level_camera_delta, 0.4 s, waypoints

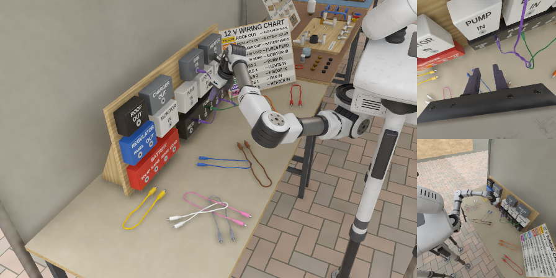R -13 784 1306, -37 89 25, 56 0 83, 28. Base. Camera 1051, -3 61 79, 100 4 0

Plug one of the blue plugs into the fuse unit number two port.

R498584441503505505500 B500500500
